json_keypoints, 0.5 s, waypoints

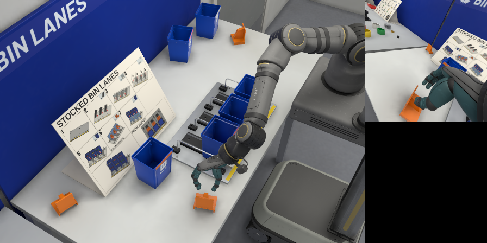R 277 581 106, -11 32 -94, 95 32 -1, 32, tips 13 17 104, 18 61 105, 3 62 105. Base. Camera -32 1212 1159, 35 -57 -74, -86 -52 -1
{"arm": {"points": [290.8, 542.5, 218.9, 252.7, 572.6, 106.2, 301.6, 589.2, 105.9], "thumb": [12.9, 17.3, 104.1], "index": [17.8, 61.2, 105.0], "middle": [3.0, 61.9, 105.3]}, "base": [0.0, 0.0, 0.000]}

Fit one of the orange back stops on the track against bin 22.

{"arm": {"points": [290.8, 541.7, 161.8, 253.4, 572.3, 49.0, 302.8, 589.0, 49.2], "thumb": [12.6, 17.0, 104.1], "index": [17.8, 60.4, 105.0], "middle": [2.5, 61.9, 105.3]}}
